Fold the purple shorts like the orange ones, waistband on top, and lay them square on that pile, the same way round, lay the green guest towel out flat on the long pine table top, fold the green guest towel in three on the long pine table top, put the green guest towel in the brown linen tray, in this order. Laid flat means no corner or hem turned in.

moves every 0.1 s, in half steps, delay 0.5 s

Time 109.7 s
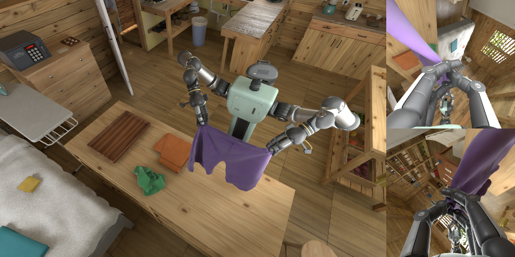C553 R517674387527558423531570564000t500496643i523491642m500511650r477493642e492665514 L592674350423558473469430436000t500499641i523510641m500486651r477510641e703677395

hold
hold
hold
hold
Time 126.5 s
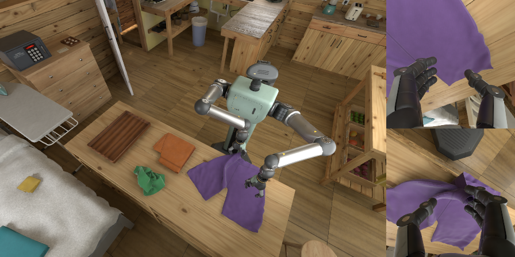C553 R589795413504600497600496503055t500463645i523536647m500536647r477536646e521697438 L602789340493599489545493411055t500537645i523464647m500465646r477464647e674699371

R531498485501532502500 L447502449500468504500e414514502
R530498488501530502500 L452504451500470504500
R525500491501524502500m500501500e531498494 L458502462500476504500
R516500496500516500500 L472502474501484502500
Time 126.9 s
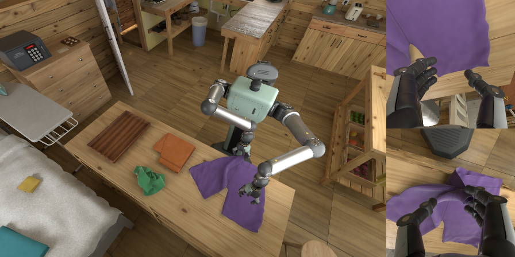C553 R595794409502600498598498478055t500463645i523535647m500536647r477536646e529696435 L591790329493599489566496425055t500537645i523464647m500465646r477464647e660701369

R506498499500508500500 L487498489
R501498502e503496501 L496498500498498501500
hold
Rm500500501
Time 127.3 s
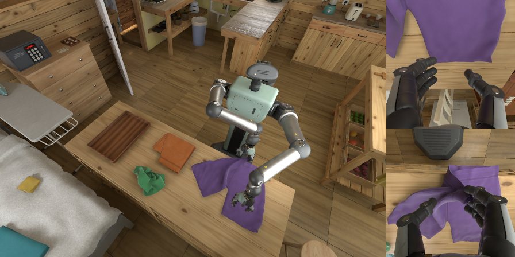C553 R601794405500600499590500455055t500463645i523535647m500535646r477536646e537698432 L579791317493599488582499443055t500537645i523464647m500465646r477464647e643704369

hold
hold
hold
hold
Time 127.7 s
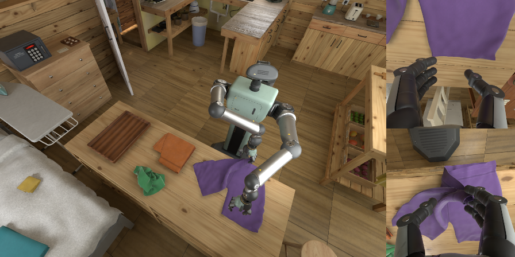C553 R604794404500600500586500449055t500463645i523535647m500536646r477536646e541697432 L575791313493599488586500449055t500537645i523464647m500465646r477464647e635706370

Ri500501499 B500502500
B500510500
Rm500499500 B501523500
B501537499
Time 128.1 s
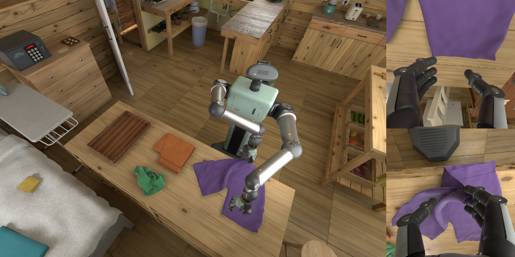C553 R604794404500600500586500449056t500463645i523535647m500536647r477536646e541696432 L575791313493599488586500449055t500537645i523464647m500465646r477464647e636706370

B501547500
B501553500
Ri500501501m500500499 B501555500
B501554499
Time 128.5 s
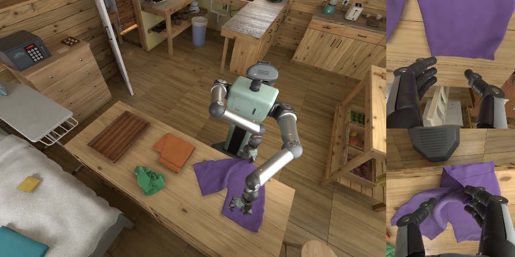C553 R605794403500600500586500449055t500463645i523535646m500536647r477536646e542696431 L577791313493599488586500449055t500537645i523464647m500465646r477464647e637706369

Ri500501501 B501548499
B501538500
B500527500
B500513500
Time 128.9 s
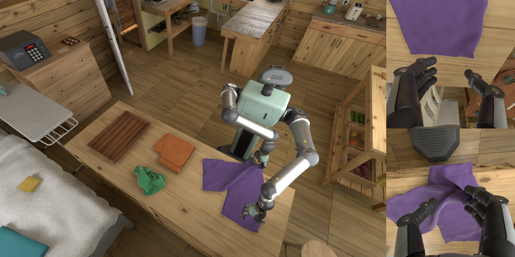C553 R624794391500600500586500449055t500463645i523535646m500535647r477536646e558696421 L596792301493599488586500449055t500537645i523464647m500465646r477464647e653706359

hold
hold
hold
Rm500501501
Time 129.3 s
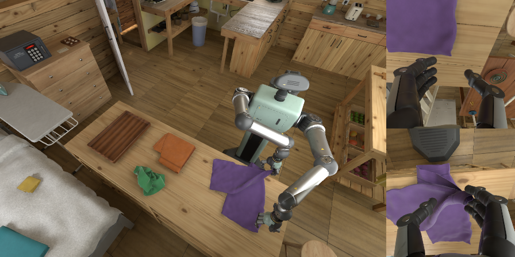C553 R640794381499600500586501449055t500463645i523536647m500535646r477536646e575696410 L612792290492599488586501449055t500537645i523464647m500465646r477464647e670706348

hold
hold
Ri500499500
hold
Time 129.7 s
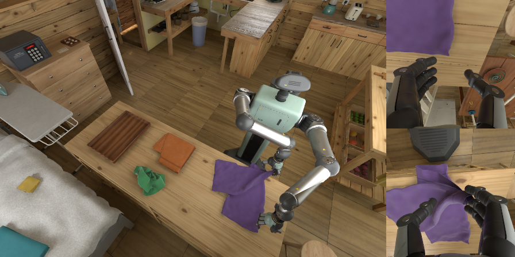C553 R640794381500600500586500449055t500463645i523536647m500535646r477536646e578696408 L612791291493599488586500448055t500537645i523464647m500465646r477464647e673706347

hold
Rm500499500
hold
Ri500500499
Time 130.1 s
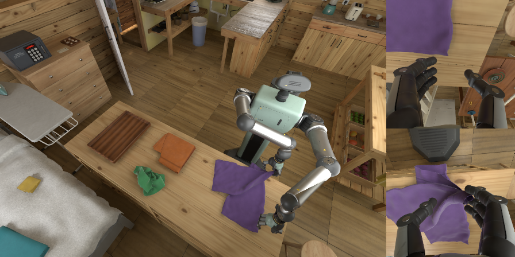C553 R642794380499600500586501449056t500463645i523536647m500536647r477536646e578696408 L613792290493599488586500449055t500537645i523464647m500465646r477464647e674706346

Rt500503500i500497499m500497499r500497500
Rt500505500i500495500m500494500r500495501
Rr500495500
Rt500505500i500496500m500495500r500495500
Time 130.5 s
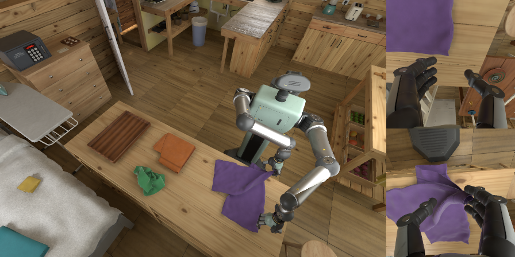C553 R641794380500600500586500449055t500463645i523535647m500536647r477536646e578696408 L613791290493599488586500449055t500537645i523464647m500465646r477464647e673706346

Rt500505500i500495500m500494500r500495500
Rt500505500i500495500m500494500r500495500
Rt500505500i500495500m500494500r500495500
Rt500505500i500495500m500494500r500495500
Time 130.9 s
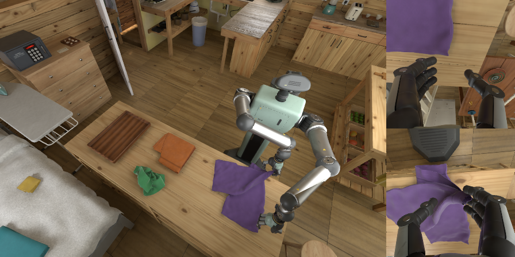C553 R641794380500600500586500449050t500465645i523532646m500532647r477533647e578696408 L613791290493599488586500449055t500537645i523464647m500465646r477464647e673706346

Rt500505500i500495500m500494500r500495500
Rt500505500i500496500m500494500r500495500
Rt500505500i500496500m500494500r500495500
Rt500505500i500496500m500494499r500495500
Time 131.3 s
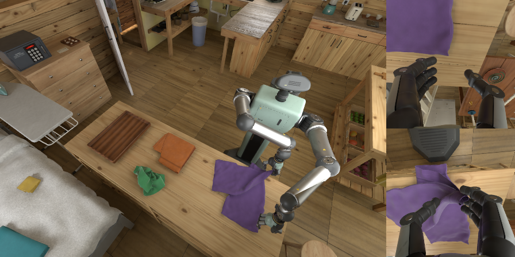C553 R641794380500600500586500449039t500470645i523526646m500526647r477527647e578696408 L613791290493599488586500449055t500537645i523464647m500465646r477464647e673706346

Rt500505500i500496500m500494499r500495500
Rt500505500i500496500m500494500r500495500
Rt500505500i500496500m500495500r500495500
Rt500505500i500496500m500495500r500495500
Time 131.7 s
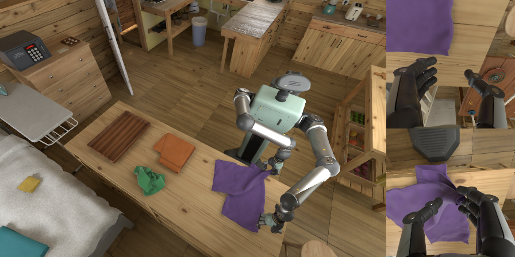C553 R641794380500600500586500449027t500475645i523520646m500520647r477522647e578696408 L613791290493599488586500449055t500537645i523464647m500465646r477464647e673706346

Rt500505500i500496500m500494500r500495500
Rt500505500i500496500m500494500r500495500
Rt500505500i500496500m500494500r500495500
Rt500505500i500496500m500494499r500495500
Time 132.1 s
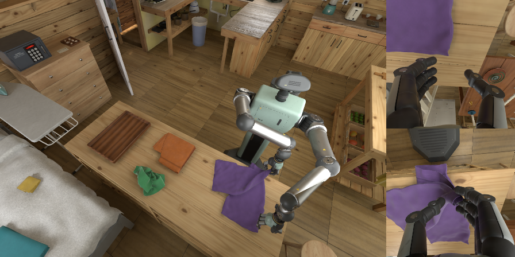C553 R641794380500600500586500449016t500481645i523516646m500514647r477516647e578696408 L613791290493599488586500449055t500537645i523464647m500465646r477464647e673706346

Rt500505500i500496500m500493499r500495500
Rt500506500i500495500m500493499r500495500
Rt500507499i500495500r500495500
Rt500502499i500495500m500497499r500495500
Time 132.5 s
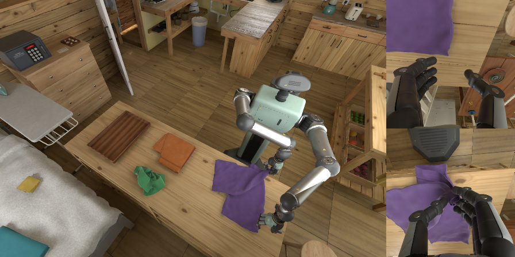C553 R641794380500600500586500449005t500486645i523511646m500509647r477511647e578696408 L613791290493599488586500449055t500537645i523464647m500465646r477464647e673706346

Ri500495500m500497498r500495500
Rt500507497i500499499m500493497r500498499
Rt500516493i500496497m500489495r500495497
Rt500524488i500492495m500485493r500492495
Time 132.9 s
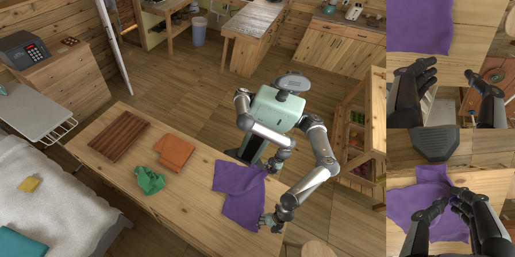C553 R641794380500600500586500449002t500487646i523507647m500507648r477505647e578696408 L613791290493599488586500449055t500537645i523464647m500465646r477464647e673706346

Rt500526486i500491495m500483492r500491495
Ri500493497r500494497
Ri500497499
Rt500519489
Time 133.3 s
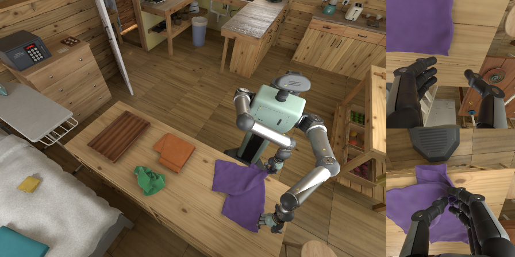C553 R641794380500600500586500449002t500488646i523502646m500507648r477501646e578696408 L613791290493599488586500449055t500537645i523464647m500465646r477464647e673706346

hold
hold
Rm500476490
hold
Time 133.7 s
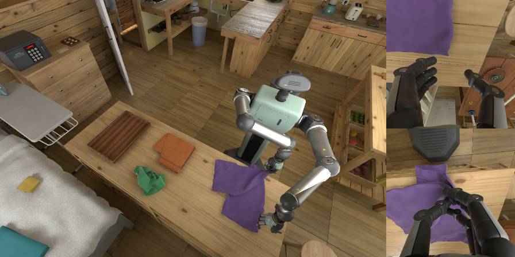C553 R641794380500600500586500449000t500496643i523494642m500512650r477493642e578696408 L613791290493599488586500449055t500537645i523464647m500465646r477464647e673706346

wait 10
R499500503 L500496504
Re501500497 L500490504e492496502
Re503496496 L500482504e491490500
Re502492495 L499478503e491484500
R500500504e502492495 L500474504e491480500
Re503490494 L500468504e492474502
Re503490494 L500462504e492470502
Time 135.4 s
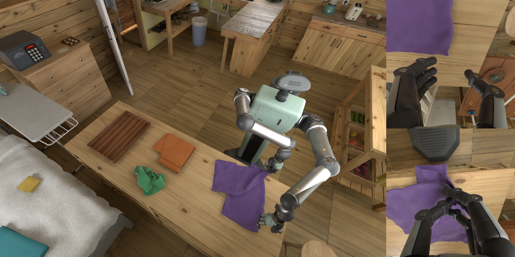C553 R641794380500600500586500449000t500498642i523494642m500513650r477492641e578696408 L613791290493599488586500449055t500537645i523464647m500465646r477464647e673706346

Re502488492 L502460503e492468502
Re502488492 L500458504e491466500
Re505486493 L499456503e491462500
Re505486493 L500458504e491462500
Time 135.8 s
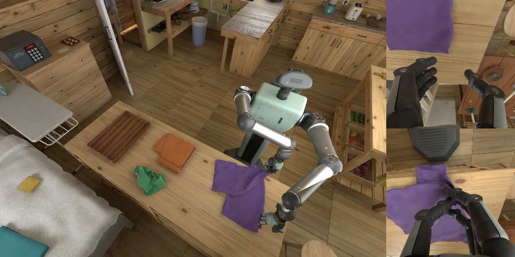C553 R641794380500600500586500449000t500498642i523494642m500513650r477492641e579694407 L613786290493599488586500449055t500537645i523464647m500465646r477464647e673702346

Re505484493 L500458504e491462500
Re506484494 L500458504e491464500
Re504486495 L500460504e491466500
Re503490496 L500466504e492470502
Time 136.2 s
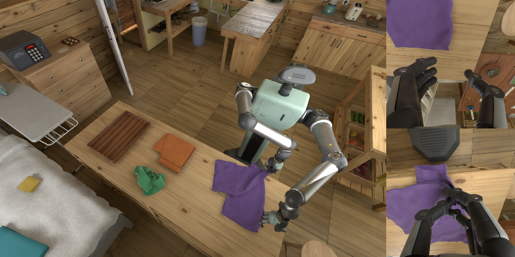C553 R641794380500600500586500449000t500498642i523494642m500513650r477492641e580692406 L613777290493599488586500449055t500537645i523464647m500465646r477464647e674694346

R499496503e503490496 L499468503e490474503
Re503492498 L500474504e489482501
R499496503e502494499 L500478504e492486502
Re502496499 L500484504e492492502
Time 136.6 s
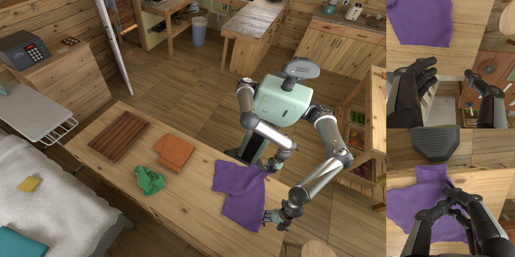C553 R641795380499600500586501449000t500498642i523494642m500513650r477492641e581688404 L613769290493599488586500449055t500537645i523464647m500465646r477464647e674684346

hold
hold
hold
hold
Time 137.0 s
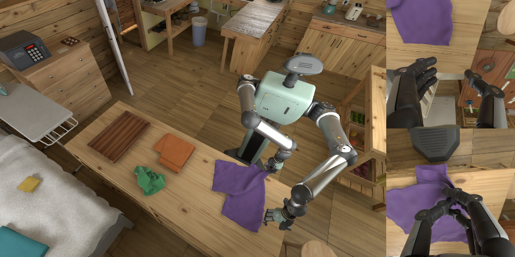C553 R641794380500600500586500449000t500498642i523494642m500513650r477492641e582685404 L613763290493599488586500449055t500537645i523464647m500465646r477464647e673678346

Li500499500m500499500r500499500
Lt500508502i500489501m500492502r500489501
Lt500521503i500463499m500479503r500464499
Lt500531501i500452494m500468501r500446490
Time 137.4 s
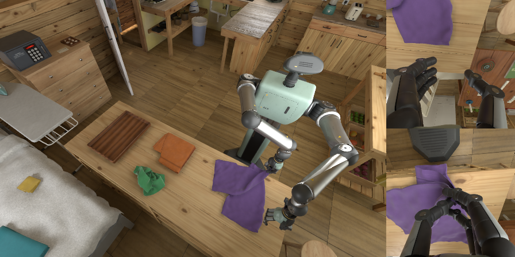C553 R641794380500600500586500449000t500498642i523494642m500513650r477492641e582685404 L613762290493599488586500449055t500537645i523464647m500465646r477464647e674676346

Lt500530499i500451486m500470498r500446482
Lt500520498i500465484m500480497r500464482
hold
Lt500507498i500489492r500493494
Lr500497498
R497496504500498500500 L504498507t500496499m500502500
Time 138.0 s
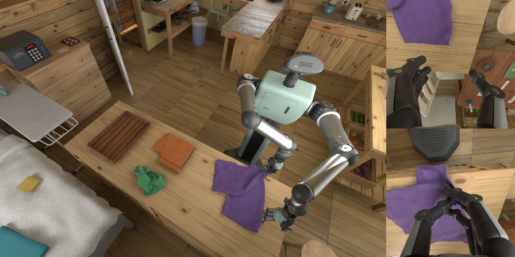C553 R641794380500600500586500449000t500498642i523494642m500513650r477492641e582685404 L613762290493599488586500449089t500553648i523435648m500446650r477434647e674676346

R490496508500494500500 L514498517502500503500t500491499m500506500
R483494510499490498500 L529500532502498508500t500489500i500499499m500509500
R475492512497482499500 L542504547503498510500t500490500m500511500
R469492515497478499500 L548508558505498513500t500492500m500511500
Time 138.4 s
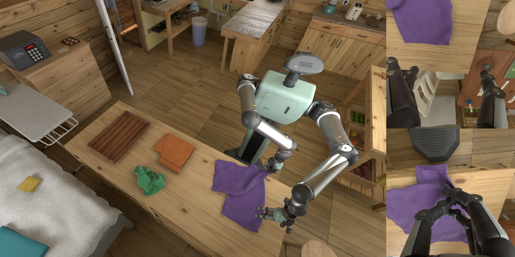C553 R641794380500600500586500449000t500498642i523494642m500513650r477492641e582685404 L613762290493599488586500449126t500572646i523400632m500427647r477399630e674676346

R464492518499476498500 L549510564506496515500t500494500m500511500
R464494518498476497500 L549512564506496515500t500495500m500511500e599514502
R461494517496476497500 L547514563505498513500t500495500m500511500
R460494518497476499500 L548516565506498515500t500494499m500511499
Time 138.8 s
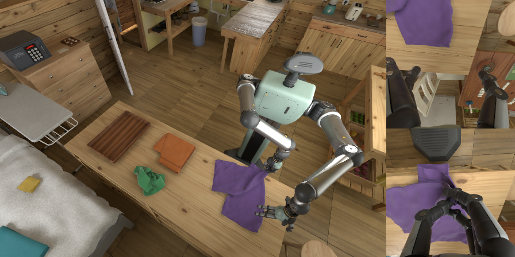C553 R639794381500600500588500452000t500498642i523494642m500513650r477492641e580684404 L616762293490599489586503449116t500566645i523398630m500433647r477397629e682676345

R462496519499474498500 L547518563506496515500t500493499m500511500
R462496519499474498500 L547518561506496515500t500492499m500511500
R462496521499474498500 L544518563506498515500t500492500m500512500
R459496521496474497500 L543520565507498517500t500491500m500511500
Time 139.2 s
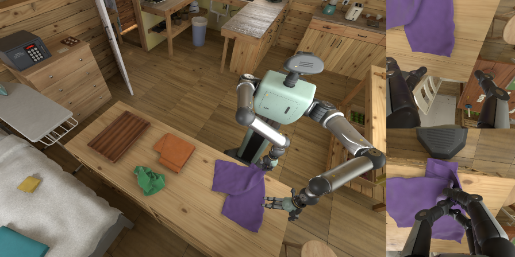C553 R633793384502600498595498468000t500498642i523494642m500513650r477492641e572680406 L627764305480598492586513452095t500558646i523399630m500446647r477397629e705678344

R459496521496474497500 L543520565507496517500t500491500m500505500
R459498521499474498500e466486521 L542522564506496515500t500491500m500504500
R461498520499472498500 L542522564506498515500t500491500e573522549
R459498521496472497500 L542526564507498517500t500490500
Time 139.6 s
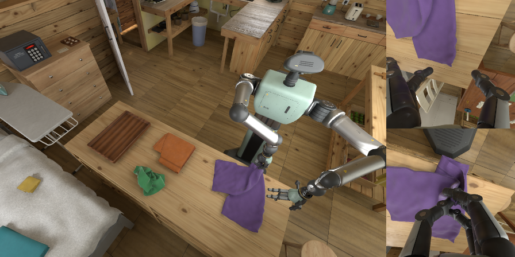C553 R624792387503600497599496487000t500499642i523494642m500513650r477492641e564677409 L637768318470595495586525454075t500551645i523399630m500458647r477397629e726684348

R458498523495470498500 L538526561508496518500t500497500i500499499m500507499
R459500525491470500500 L536532560509498516500m500501500
R458500523488472502500 L531534560510500515500t500498500
R457504522485472502500 L527534561513500516500t500496499m500503499
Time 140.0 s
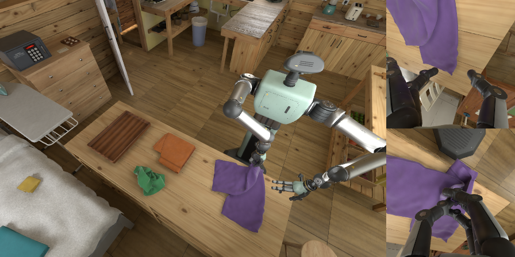C553 R616792391506600496600495507000t500499642i523494642m500513650r477492641e556675414 L646773332459591498583537458057t500542645i523399630m500467647r477397629e744691357

R459506521485470502500e450512534 L522536561513498516500t500490498i500501501m500513497r500504503
R462508521485470502500e440528540 L520538560510498515500t500498500i500498498m500499500r500500499
R462510521485470502500e435540548 L520540560510500515500t500499500m500495501r500499499
R460512522485470502500e433544556 L518544561513500516500t500502501
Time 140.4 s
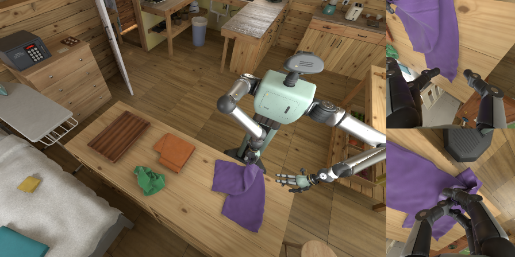C553 R607791396507599493595495529000t500499642i523494642m500514651r477492641e547672419 L655780345448585502579549462046t500536645i523399631m500472646r477397629e759695369

R462514521485470502500e433548565 L513546561513498516500i500497497
R461516520485470502500e434552575 L512546562512498514500
R460518522485470502500e437552585 L511548560510500515500
R461516524483470503500e442552594 L508550560510500515500
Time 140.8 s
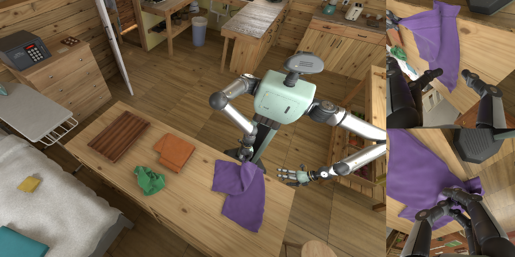C553 R599793400509598484587501550000t500499642i523494642m500514651r477492641e536674427 L660788358439579509573561468035t500530644i523400631m500478645r477400631e766698379

R462516521483470503500e448552600 L503552560510498515500
R465518519485472502500e460548600 L502548556512498514500e477528476
R470514516489478501500e472536582 L502538545509500511500
R480510513492484502500 L502528533507500508500e486524487
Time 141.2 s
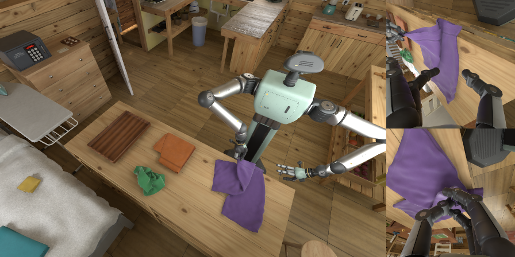C553 R590796404512596475573508568000t500499642i523494642m500514651r477492641e522685441 L663798371431570516566571475045t500532645i523400631m500470646r477397629e768699382

R490504506 L502512515
hold
L500498500
hold
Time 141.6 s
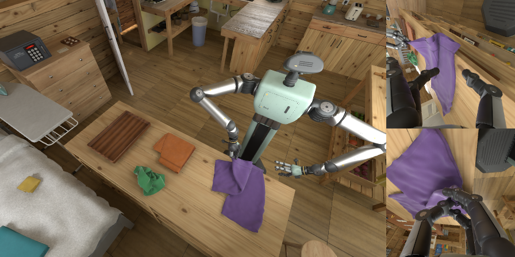C553 R582800408517593468556518581000t500500642i523494642m500514651r477492641e511695463 L664808383423560521558580482045t500532645i523400631m500470646r477397629e765703378

hold
hold
R502498503
R504498503
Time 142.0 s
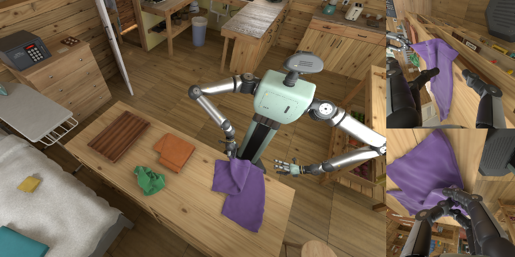C553 R579801409519592466550521584000t500500642i523494642m500514651r477492641e509698470 L664812387421557523555582484045t500532645i523400631m500470646r477397629e764706376

hold
R501500502
hold
hold
hold
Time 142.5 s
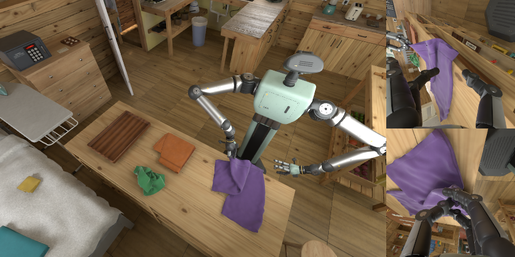C553 R579801409519592466551521584000t500500642i523494642m500514651r477492641e509698470 L664812387421557523555582484045t500532645i523400631m500470646r477397629e763706376

L497508502
L492520502
L487534505
L482542505
L479544507
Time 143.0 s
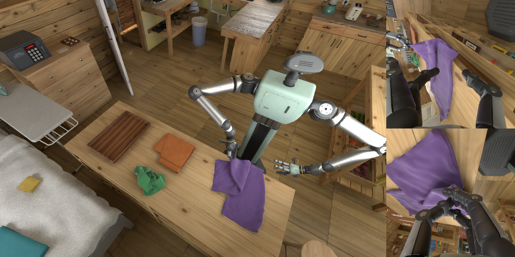C553 R580802409519592466551521584000t500500642i523494642m500514651r477492641e509699469 L664812387421557523555582484045t500532645i523400631m500470646r477397629e763706376

L473540508
L467534511
L464528513
L460518515
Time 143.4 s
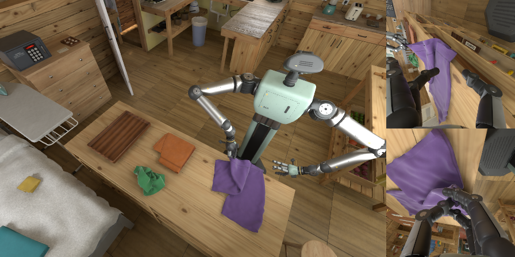C553 R580801409519592466551521584000t500500642i523494642m500514651r477492641e509699469 L663817387421557523555582484045t500532645i523400631m500470646r477397629e760710373

L456510515
L455506518
L454504521e469524485
L464502518
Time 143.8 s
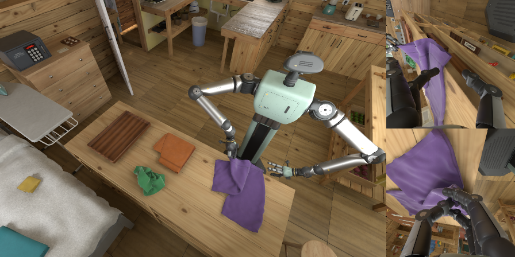C553 R580802409519592466551521584000t500500642i523494642m500514651r477492641e509699469 L657826389421557523555582484045t500532645i523400631m500470646r477397629e753718368

L475498512
L488498507
hold
hold
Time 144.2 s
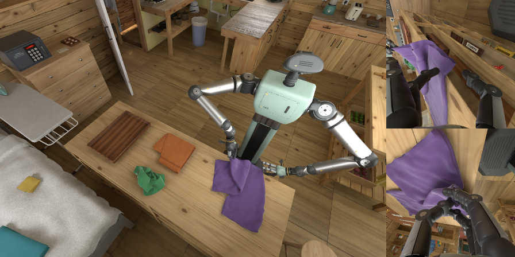C553 R580802409519592466551521584000t500500642i523494642m500514651r477492641e509699469 L647829392421557523555582484045t500532645i523400631m500470646r477397629e747725366

hold
hold
hold
L503500501
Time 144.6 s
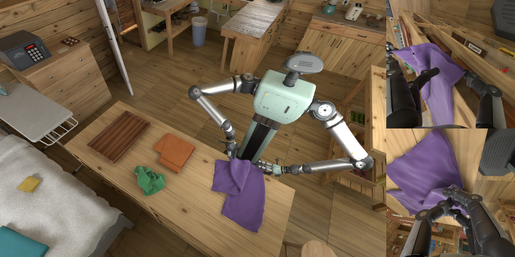C553 R580802409519592466551521584000t500500642i523494642m500514651r477492641e509699469 L642829394421557523555582484045t500532645i523400631m500470646r477397629e743727364

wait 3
Lt500496500i500498498m500503500
Lt500495500m500505500
Lt500495500
Lt500495500m500505500
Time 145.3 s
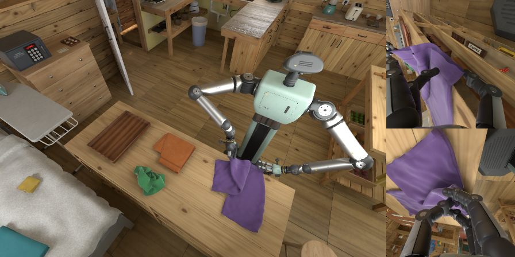C553 R580802409519592466551521584000t500500642i523494642m500514651r477492641e509699470 L642830394421557523555582484045t500532645i523400631m500470646r477397629e743727364

Lt500495500i500497497m500505500
Lt500495500m500505500
Lt500495500m500505500
Lt500495500m500505500
Lt500495500m500505500
Lt500495500m500505500
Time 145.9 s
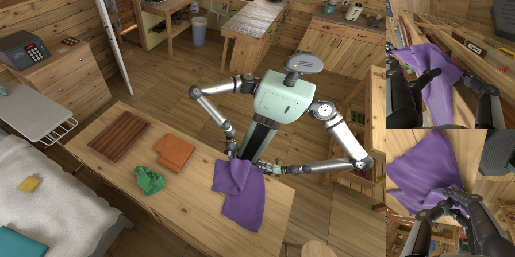C553 R580802409519592466551521584000t500500642i523494642m500514651r477492641e509699469 L642830394421557523555582484034t500527645i523401632m500475646r477397629e743727364

Lt500495500m500505500
Lt500495500m500505500
Lt500495500m500505500
Lt500495500m500505500
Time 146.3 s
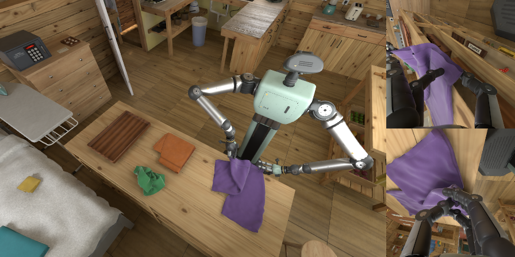C553 R580802409519592466551521584000t500500642i523494642m500514651r477492641e509699469 L642830394421557523555582484023t500522645i523401632m500481646r477397629e743727364

Lt500495500m500505500
Lt500495500m500505500
Lt500495500m500506500
Lt500495500m500506500
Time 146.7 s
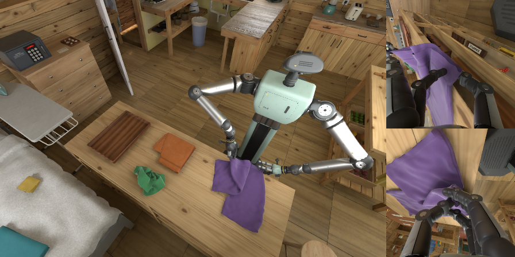C553 R580802409519592466551521584000t500500642i523494642m500514651r477492641e509699469 L642830394421557523555582484013t500517645i523401632m500486647r477397629e743727364

Lt500494500m500507499
Lt500494499m500509498
Lt500493499m500505498
Lt500493497i500497497m500512495r500501501
Lt500485492i500499499m500525487r500505505
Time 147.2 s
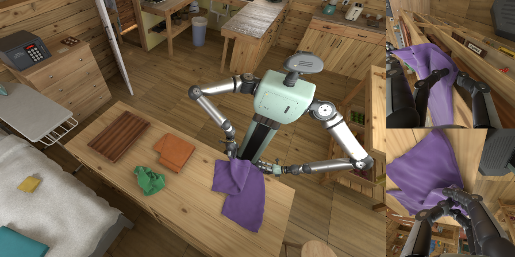C553 R580802409519592466551521584000t500500642i523494642m500514651r477492641e509699469 L642830394421557523555582484003t500511645i523401632m500490648r477397629e743727364

Lt500478487i500502502m500536478r500506505
Lt500476486i500505504m500538476r500506505
Li500506504r500506505
Li500506504r500506505
Li500505504r500507505
Li500507504r500506504
Li500507504
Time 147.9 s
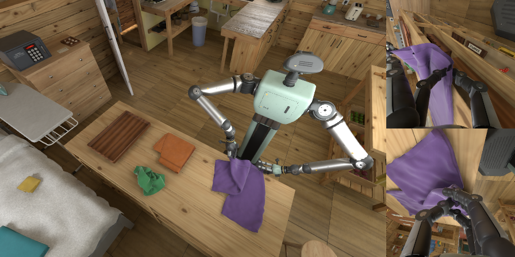C553 R580802409519592466551521584000t500500642i523494642m500514651r477492641e509699469 L642830394421557523555582484000t500508646i523403634m500491648r477400632e743727364

Li500504502r500504503
Li500504502r500505503
Li500505502r500504502
Lr500501500
